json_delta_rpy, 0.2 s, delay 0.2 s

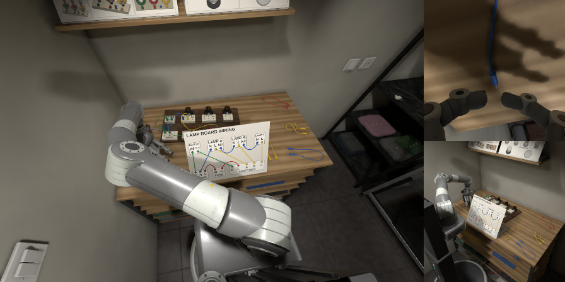R 530 420 57, -28 2 -96, -29 -95 7, 18, tips 0 -22 158, 30 124 157, 0 20 160, -30 124 158. Base. Head -9 55. Camera 11 145 876, 56 -9 -82, -16 -99 0

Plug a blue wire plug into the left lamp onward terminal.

{"arm": {"position": {"x": -1.5, "y": 0.1, "z": -20.5}, "rotation": {"roll": 0.0, "pitch": 0.0, "yaw": 7.2}}}
